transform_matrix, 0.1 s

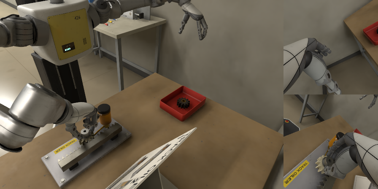R 578 -327 76, 0 0 -100, -10 99 0, 28, tips 15 28 133, 26 72 135, 6 73 135, -11 46 61. L 608 364 211, 0 0 -100, -100 0 0, 104, tips 9 10 133, 25 -112 135, 7 -113 135, -11 -113 131. Base. Camera 967 -545 542, -47 64 -61, 80 60 1
right matrix: -0.995 -0.103 0.005 0.578 -0.103 0.995 0.002 -0.327 -0.005 0.002 -1.000 0.076; gripper: 0.028; thumb: 0.015 0.028 0.133; index: 0.026 0.072 0.135; middle: 0.006 0.073 0.135; ring: -0.011 0.046 0.061
left matrix: 0.000 -1.000 -0.002 0.608 -1.000 0.000 0.002 0.364 -0.002 0.002 -1.000 0.211; gripper: 0.104; thumb: 0.009 0.010 0.133; index: 0.025 -0.112 0.135; middle: 0.007 -0.113 0.135; ring: -0.011 -0.113 0.131
base: 0.000 0.000 0.000

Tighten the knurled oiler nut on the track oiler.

right matrix: -0.802 -0.597 0.002 0.577 -0.597 0.802 -0.001 -0.326 -0.001 -0.002 -1.000 0.076; gripper: 0.033; thumb: 0.014 0.026 0.134; index: 0.025 0.075 0.135; middle: 0.006 0.075 0.135; ring: -0.011 0.045 0.068
left matrix: 0.000 -1.000 -0.002 0.608 -1.000 0.000 0.000 0.364 0.000 0.002 -1.000 0.211
